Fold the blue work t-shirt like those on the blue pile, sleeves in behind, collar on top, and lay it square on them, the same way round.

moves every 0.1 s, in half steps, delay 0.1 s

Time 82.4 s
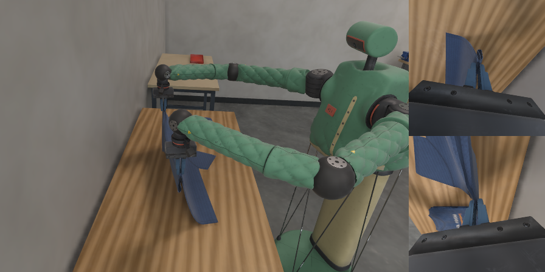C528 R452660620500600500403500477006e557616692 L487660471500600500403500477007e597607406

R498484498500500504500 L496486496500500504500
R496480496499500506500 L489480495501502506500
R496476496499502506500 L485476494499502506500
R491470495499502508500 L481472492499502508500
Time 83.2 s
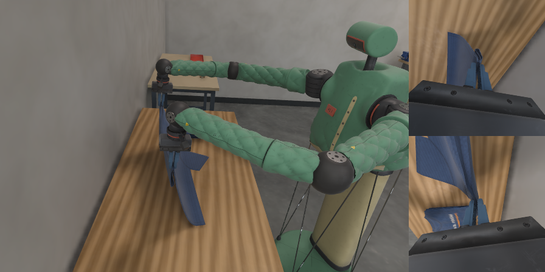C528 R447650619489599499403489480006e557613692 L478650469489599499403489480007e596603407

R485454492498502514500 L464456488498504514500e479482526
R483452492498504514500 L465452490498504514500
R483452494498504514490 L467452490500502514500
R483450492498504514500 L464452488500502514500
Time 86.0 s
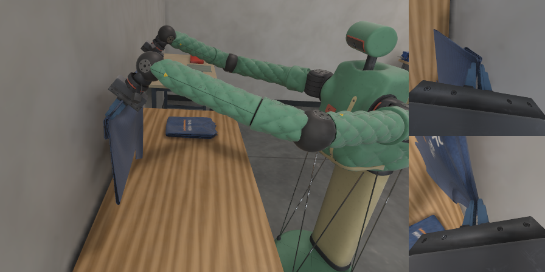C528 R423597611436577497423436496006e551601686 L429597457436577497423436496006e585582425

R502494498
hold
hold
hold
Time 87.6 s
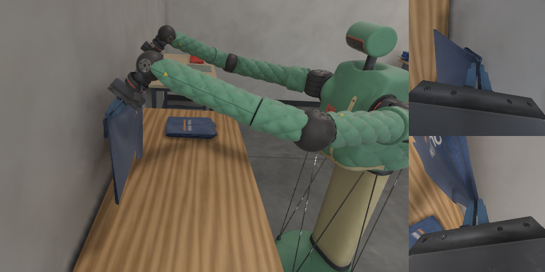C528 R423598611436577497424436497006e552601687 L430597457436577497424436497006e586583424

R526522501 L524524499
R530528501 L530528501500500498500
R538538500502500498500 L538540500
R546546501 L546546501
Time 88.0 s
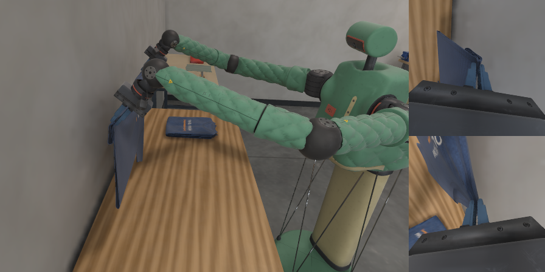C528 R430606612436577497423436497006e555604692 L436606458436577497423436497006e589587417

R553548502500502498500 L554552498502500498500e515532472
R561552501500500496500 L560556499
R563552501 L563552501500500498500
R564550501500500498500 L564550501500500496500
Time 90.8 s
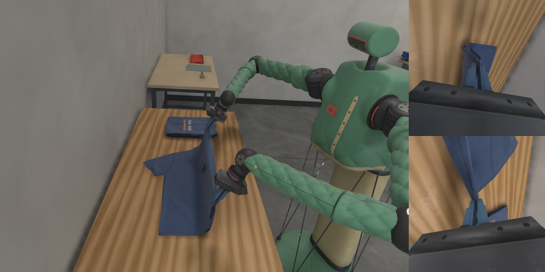C528 R519687615454589498411454497006e599611727 L525687461454589498411454497006e640623373

R557556502 L557556502500500498500
R557556502500500498500 L557558502e523526493
R559556502 L556560500500500498500e523524493
R559556502500500496500 L556558500e522526496
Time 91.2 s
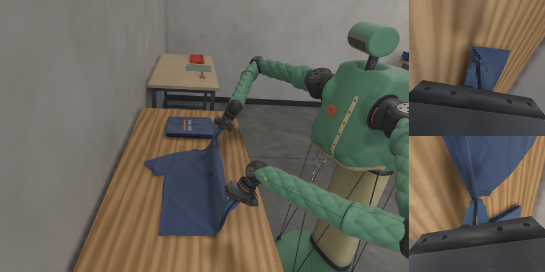C528 R532701615455589498411455496006e602612728 L538701461455589498411455497006e646628371

R555556502 L555556502500500498500
R553554502 L553554502
R548548501 L548548499502500498500
R544544501502500498500 L544544499
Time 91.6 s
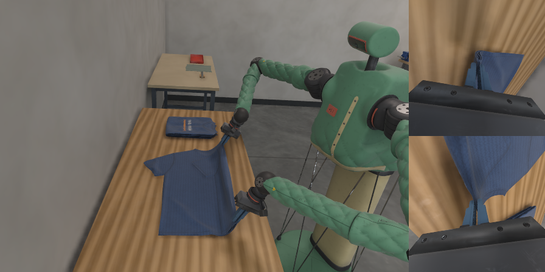C528 R541711616456590497410456497006e602614728 L547712462456590498410456497006e652634370

R538538500 L538538500500500498500
R534532500e487510493 L534536500
R530526501 L528528499
R524522501 L526524499
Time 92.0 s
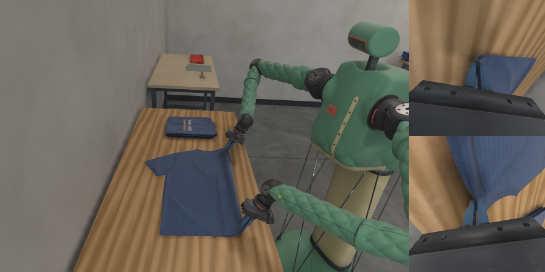C528 R549720616457590498410457496006e601616727 L555720462457590498410457496006e656637369

R520518502500500498500 L520518500500500498500
R516512500 L518514500
R510506499
hold
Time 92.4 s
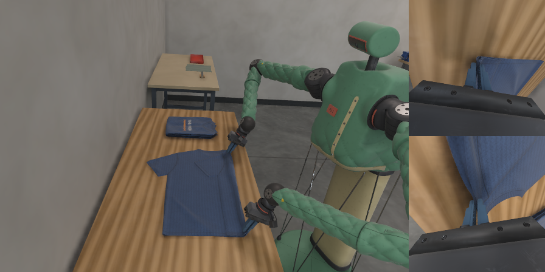C528 R551722616457590498410457496006e601617727 L557723462458591498410457496006e658639369

hold
L502498500
hold
R504496500
L502498500
hold
L500498500
hold
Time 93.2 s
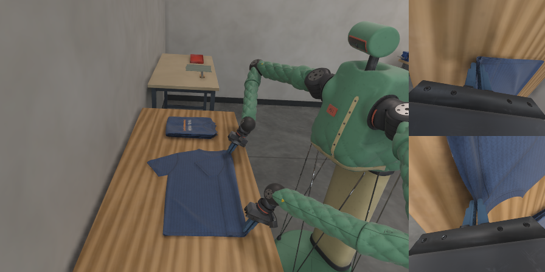C528 R551722616457590498410457496006e601617727 L557723462458591498410458496006e657639369

hold
hold
R502496500500500500540 L504496498500500500540
R502494500
R502492500 L502494500
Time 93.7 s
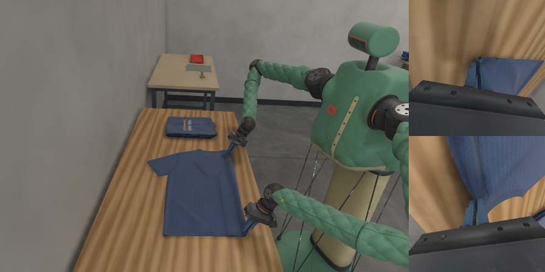C528 R551722616457590498410457496006e601617727 L557723462458591498410458496021e657639369

L502494500
R502494498 L502494500
hold
hold
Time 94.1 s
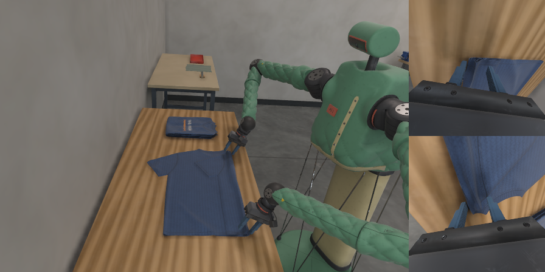C528 R551722616457590498410457496046e601616727 L557722462458591498409458497046e657639369

R504496500 L504496500
R510490501 L508492499
R518484500502502500500 L514488500502500502500
R524476499 L520484500
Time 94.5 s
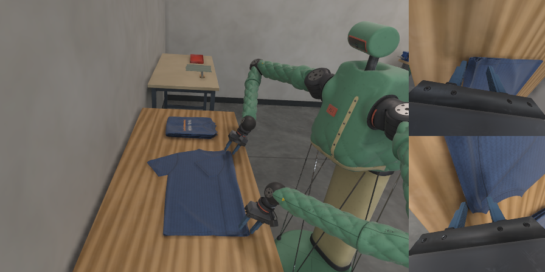C528 R553720616458591499409458497046e602616728 L559721462457590499410457496046e658638369

R528470501 L526478499
R528460501500500498500 L528470499e507480493
R524450499 L526464501e505478493
R510452501500500496500 L518452500500500496500
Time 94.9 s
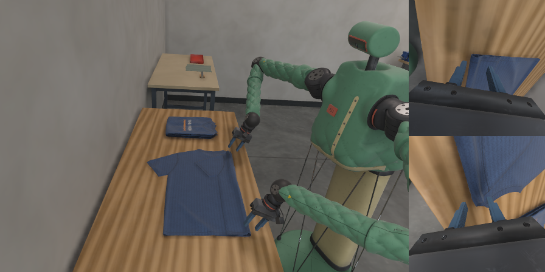C528 R558712616458591499409458497046e606612730 L563715463457590499410457496046e662635367

R500472500 L512448499
L506464499
L502488498500500498500
R502496500 L502498498
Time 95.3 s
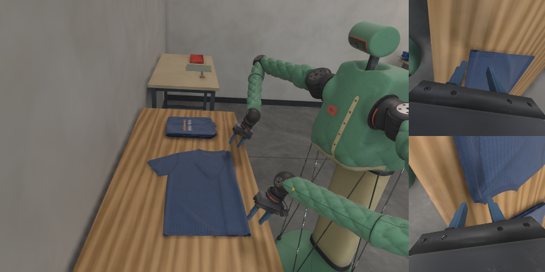C528 R558709617460592499408460497046e607610730 L565709463459591498409459496046e662631366

hold
hold
hold
R491498495500500498500 L494498499
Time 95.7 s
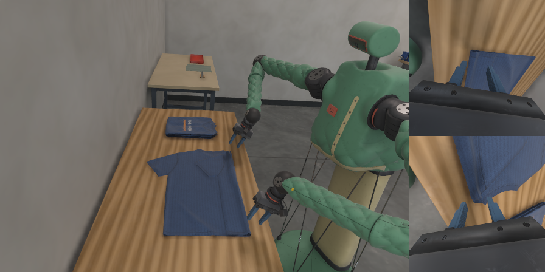C528 R558709617460592498409460497046e607610731 L565709462459591498409459496046e662631366

R479496492 L484498500502500498500
R467496490502500496500 L474496499502500496500
R458496486502500496500 L466496498500500496500
R446496482499500494500 L458496499499500494500
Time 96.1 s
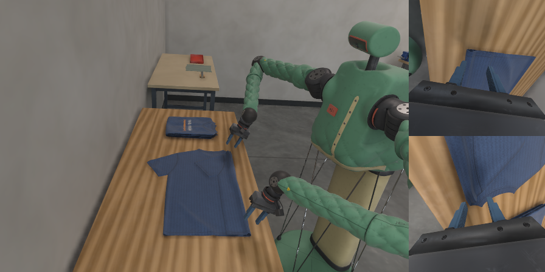C528 R549709614463593499407463496046e603612729 L558709462462593499408462496046e658631367

R436494481499500494500 L450494499501500492500
R423494476501500492500 L439494499501500492500
R415494473501500492500 L433494497501500492500e438492525
R410494472501500490500 L431496497501500490500
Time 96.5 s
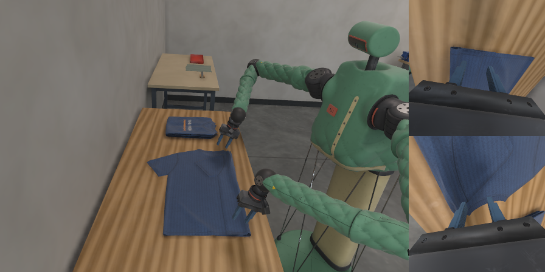C528 R534708610468595499405468496046e594618723 L546708462468595499405468496046e647630371

R411494474501500490500 L431494497499500490500
R410494472501500492500 L431494497499500492500
R408492472499498492500 L427492498501500492500
R411492474501498492500e436524447 L429494498501500490500
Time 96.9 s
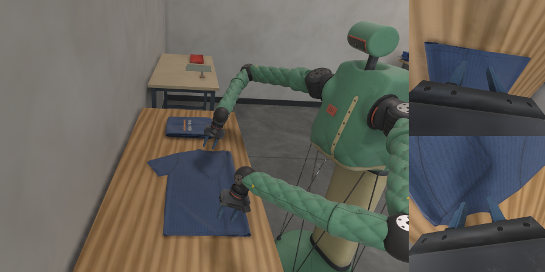C528 R514708604476597499403476496046e583624715 L530708462475597499403475496046e635629377

R411492474501500492500e436522445 L429492498501500490500
R408492472501500492500e435522441 L431494497501500492500
R408494472501500490500 L429494498499500492500
R408494470501500490500 L427494498499500490500e429496552
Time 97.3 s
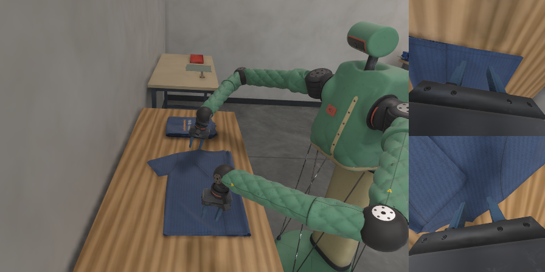C528 R492707598484599500401484495046e570627704 L513707462483599500401483496046e623629385

R408494472499500492500 L429492498501500490500
R406492472499500492500 L427492498501500492500
R408492472501500492500 L429496498499500492500
R408492472501500492500 L429494498499500492500
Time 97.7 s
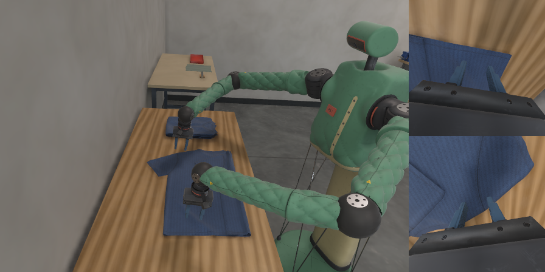C528 R474707593491600499401491495046e559631691 L498707461490599500401490496046e610628395

R413494473501500492500 L433494497501500492500
R421492476501500494500 L439494499501500492500e437500567
R429492478501500494500 L445494498499500492500
R444492482502500496500 L456492499499500494500
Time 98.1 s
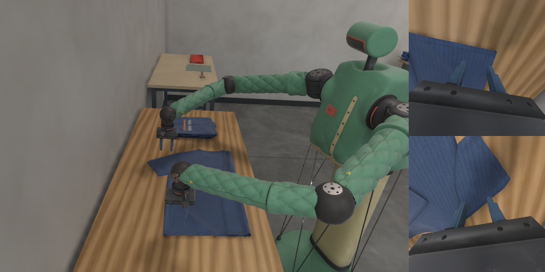C528 R456707588497600500400497495046e549633676 L485706461497600500400497496046e600627406

R454492483500500496500 L464492500
R464494488 L474494499500500498500
R475494493502500498500 L481496496
hold
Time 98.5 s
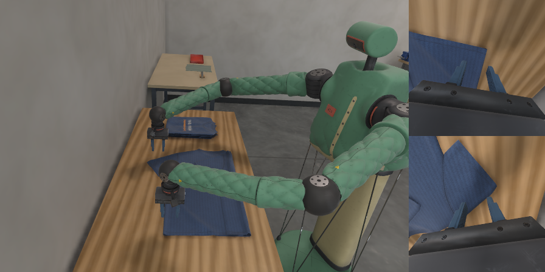C528 R447706585501600500400501495046e544634667 L477706461500600501400500496046e595627412

R498496498 L500496498
L504496500500500500500
hold
L502500500
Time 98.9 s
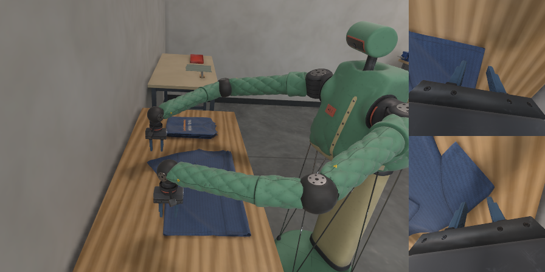C528 R447706585500600500400501495046e544634667 L477706461500600500400500496046e594627413

R502506498 L504508500
R502516498 L508518497
R502528496 L510530497
R499534494498500502500 L510536497500498500500
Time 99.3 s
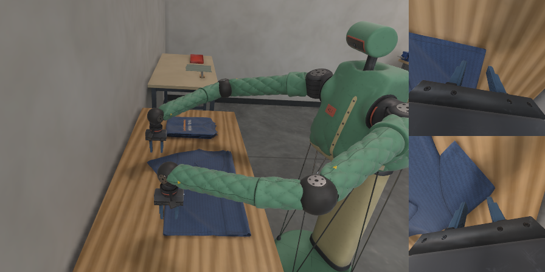C528 R446711585500600500400500495046e544635666 L478711461500600500400500496046e595629413

R499540494 L512542499
R500540496 L514542498
R499538494 L514540496e488526523
R500538496 L514538496498500500500
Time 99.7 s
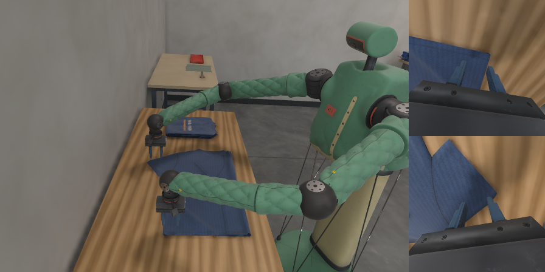C528 R446720584500600500400500495046e544639663 L480721460500600500400500495046e596634413

R502530496 L510532499
R502522496500502502500 L508524499
R502510498 L506510497
hold
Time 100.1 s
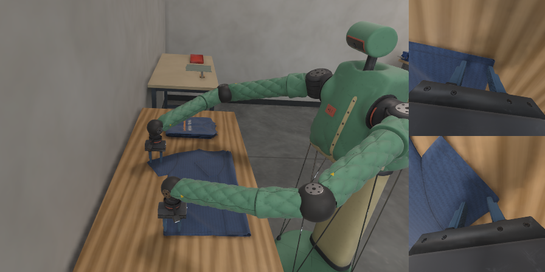C528 R445725583499600500400499496046e544642662 L481725460500600500400500495046e596636414

hold
hold
L502498500
R502498498 L502500500
R502502498
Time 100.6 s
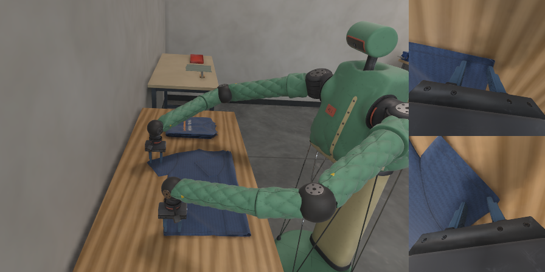C528 R445725583499600500400499496046e544642662 L482725460500600500400500495046e596636414

R502504500 L504500500
R502502500 L504500500
R504502500 L502500500
R504504500 L502500500
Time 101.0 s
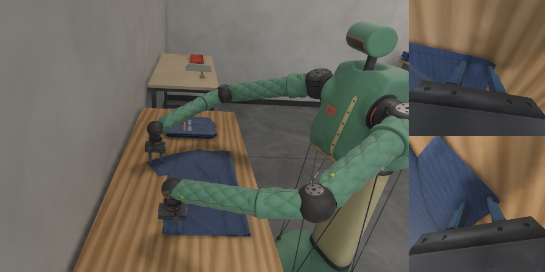C528 R445726583499600500400499496046e544642661 L481726461500600500400500495046e596637414

R502504500 L502500500
L502502500
L502504500
L502504500
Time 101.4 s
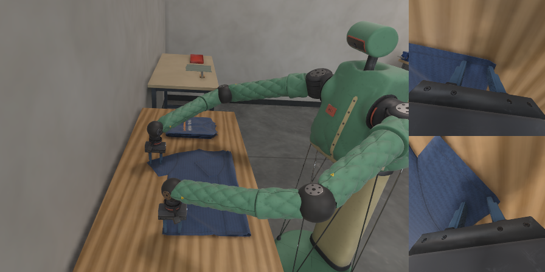C528 R445726583499600500400499496046e544643661 L481727460500600499400500495046e596637415

R504504500500500500500
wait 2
R502504500500500500490 L504504500500500500490
R502504500500500500490 L504504500500500500490
R504504500500500500490 L504502500500500500490
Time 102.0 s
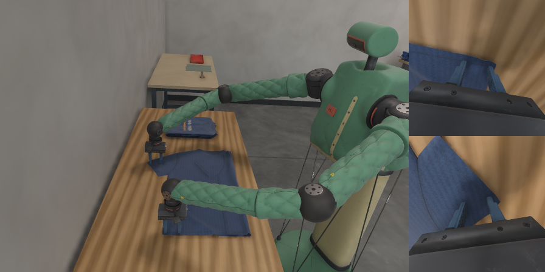C528 R445726583500600499400500496036e543643661 L482727460500600499400500495041e596637415

R504504500500500500490 L502502500502500500490
R504504500500500500490 L502504500502500500490
R502504500500500500490 L504502500500500500490
R502502500500500500490 L504502498500500500490
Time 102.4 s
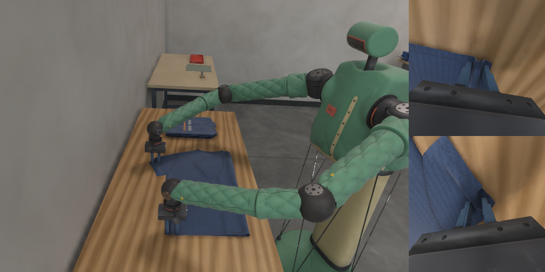C528 R445726583500600499400500496017e543643661 L481727461500600500400500495017e596638415

R504502500500500502492 L504504498500500500492
R504504500500500502493 L504502500500500500492
L504502500
L504504500500500500495
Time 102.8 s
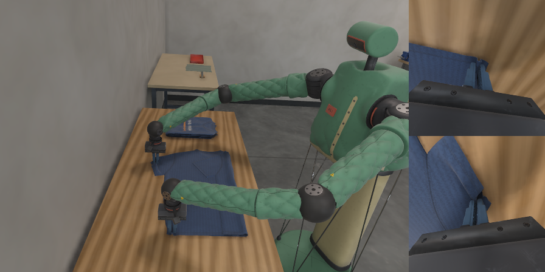C528 R445726583499600499400499496005e544643661 L482727460500600500400500495008e596638415

hold
R504502500 L504502500
hold
R502504500
hold
L504504500
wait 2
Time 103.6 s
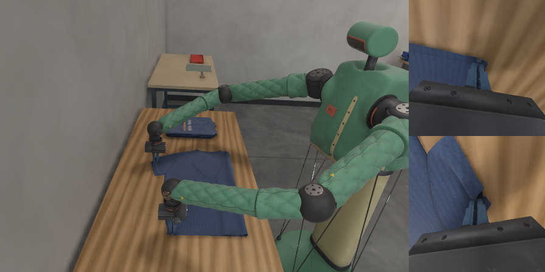C528 R445726583499600499400499496005e544643661 L481727460500600500400500495004e596638415

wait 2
R504502500
L504502500
R502504500502500500495
hold
L504504500
hold
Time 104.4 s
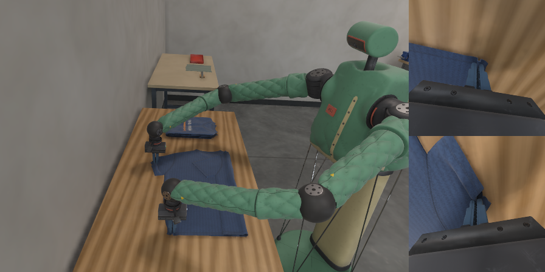C528 R445726583499600500400499496003e543643661 L482727460500600500400500495004e596638415

R504502502
hold
R502504500 L504502500
hold
hold
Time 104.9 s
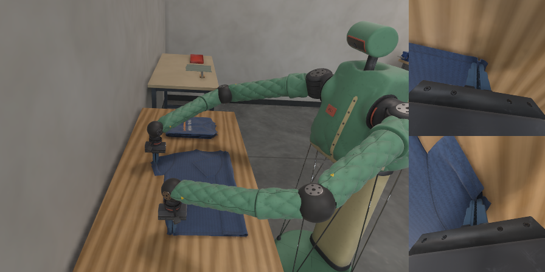C528 R445726583499600500400499496003e543643661 L482727460500600500400500495004e596638415

hold
R504502500 L504504500
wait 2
R502504500
L504502500
hold
R504502500 L502504500
hold
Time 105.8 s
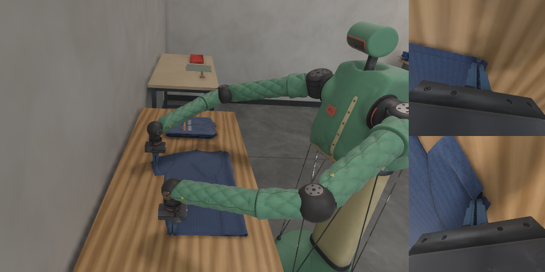C528 R445726583499600500400499496003e543643661 L481727460500600500400500495004e596638415

hold
R502494500 L504500500
R504486500 L504498500500502502500
R504474500 L504494500500502504500
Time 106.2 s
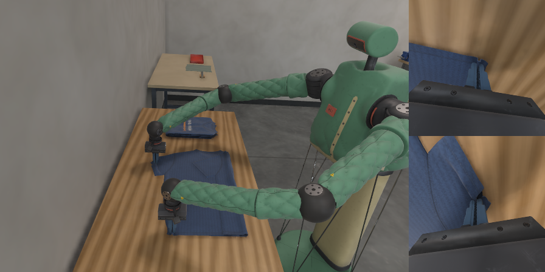C528 R445726583499600500400499496003e543642661 L481727460500600500400500496004e596638414

R506462499498500502500 L506488499
R510450501498500504500 L506482499500500504500
R516444502500500504500 L506476497500500504500
R522440500500500504500 L508474499501500506500
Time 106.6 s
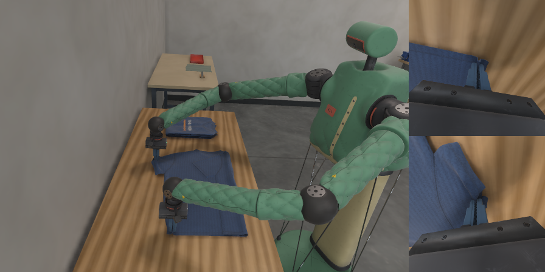C528 R448715584497600500400497496003e545639666 L482723460497600500400497496004e598636412

R526438499500500504500 L510476499501500506500
R532436500499500506500 L510476499501500506500
R538438502499500506500 L512476499501500506500
R544444501500500504500 L514478500
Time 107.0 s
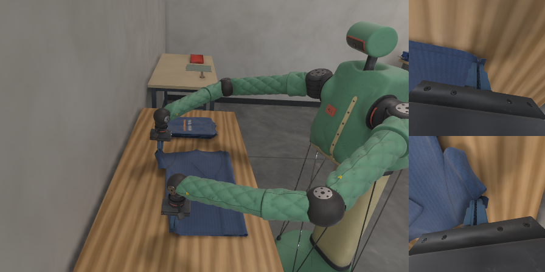C528 R453704584493600499400493496003e548634674 L484719461493600500400493496004e601635407

R550446501500500504500 L514480500498500504500
R554452500500500504500 L516482498499500506500
R561456501499500506500 L518482498501500506500
R565460503499500506500 L518484500501500506500
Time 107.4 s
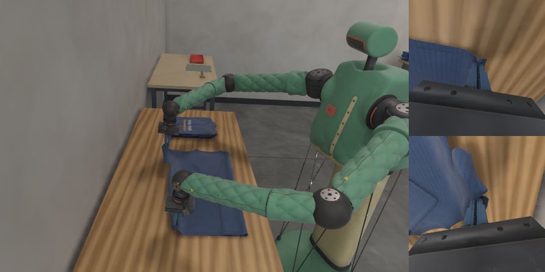C528 R464694584489599499401489495003e552630682 L487716461489599500401489496004e604633403

R565466503500500504500 L518486502501500506500e500496498
R566474501500500504500 L520488500501500506500e504498496
R570478500500502504500 L520488498501500506500
R573484502498500504500 L520492500501500506500
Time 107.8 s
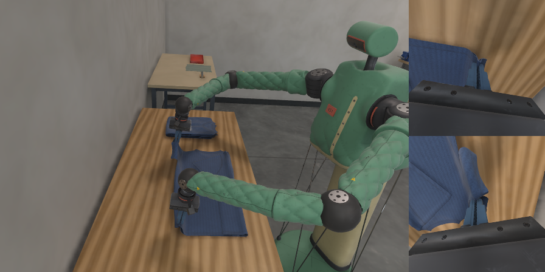C528 R478689585485599499401485496003e558627691 L490713461485599500401485496004e607631399

R573488502499500506500 L520494500499500506500
R573494502501500506500 L522496502498500504500
R573500502500500504500 L522496500500500504500
R571508502500500504500 L520500498501500506500
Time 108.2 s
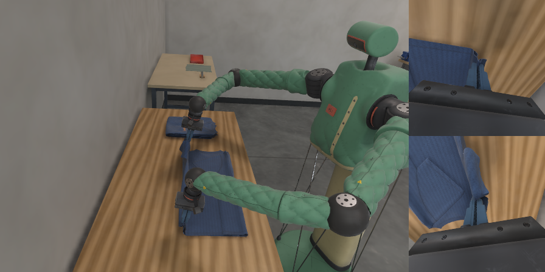C528 R495688586481598499402481496003e564626698 L495713461481598499402481496004e611631396

R568514501499500506500 L518502500501500506500
R569518503499500506500e516502514 L518504500501500506500
R567524503501500506500 L520506500499500506500
R564530501500500504500 L518508498499500506500
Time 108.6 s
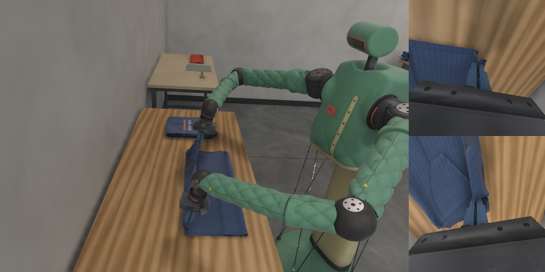C528 R509693586476597499403476496003e569626703 L498714461476597499403476496004e614633393

R559534502500500504500 L516508500501500506500
R552540500499500506500 L514510500501500506500
R550544501499500506500 L514512500501500506500
R544546501501500506500 L514512498499500506500
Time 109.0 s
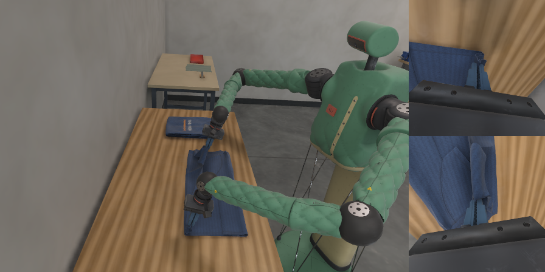C528 R519701586473596498404473496003e573628706 L500717461473596499404473496004e617634391

R538550502501500506500 L514514498499500506500
R530550501501500506500 L510514499501500506500
R526548499499500506500 L508514499501500506500
R520542498 L506512499e495508507
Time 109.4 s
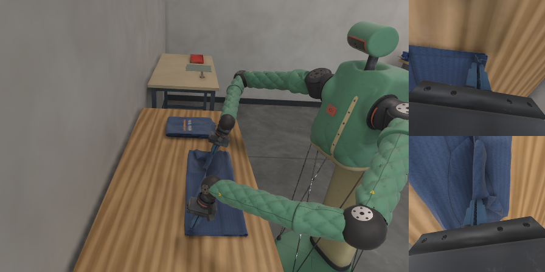C528 R526714587469595498405469496003e575633706 L502720461469595499405469496004e619637390

R514538500500500504500 L506510499500500504500
R508532501500500504500e493514489 L504508500500500504500
R506526499 L502506500500500504500
R504518498 L502504498
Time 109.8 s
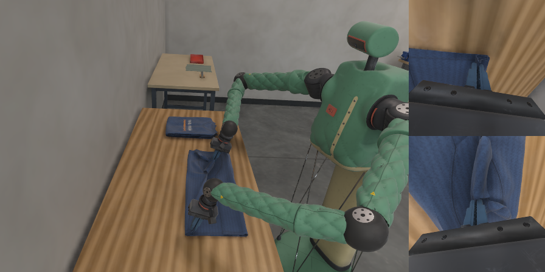C528 R527720587467594498406467496003e575635706 L503723461467594499406467496004e620637390

R504514498500500502500 L502502498
R502506500
hold
L504498500
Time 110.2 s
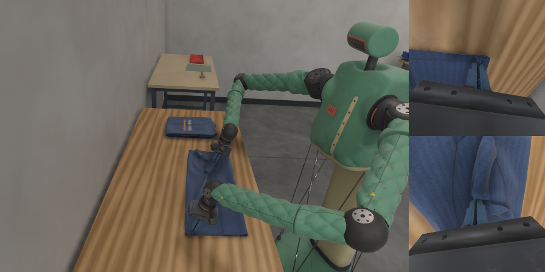C528 R527722587466594498406466496003e575636706 L503723461466594499406466496004e620638390

hold
hold
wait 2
R502498496 L504498498
R501498494 L505498493 B500500498
